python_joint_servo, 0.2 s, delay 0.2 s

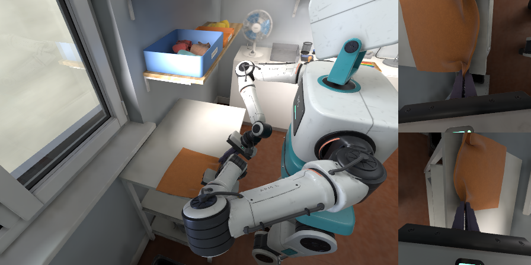R joints 82 15 -121 127 -150 84 42, 373 -33 819, 55 8 -83, 83 -12 54, 4. L joints 90 40 -126 129 -138 69 22, 387 175 804, 37 4 -93, -92 -11 -37, 3. Torso joints 376. Base. Camera 254 578 1545, 27 -70 -66, -94 -34 -2
right.servo_j([1.427, 0.269, -2.109, 2.217, -2.611, 1.464, 0.733])
right.gripper.move(0.004)
left.servo_j([1.572, 0.692, -2.201, 2.255, -2.402, 1.210, 0.377])
left.gripper.move(0.003)
torso.move(0.376)
base.move(0.000, 0.000, 0.000)

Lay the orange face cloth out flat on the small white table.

right.servo_j([1.427, 0.271, -2.109, 2.216, -2.610, 1.462, 0.731])
right.gripper.move(0.022)
left.servo_j([1.574, 0.692, -2.201, 2.251, -2.398, 1.208, 0.373])
left.gripper.move(0.024)
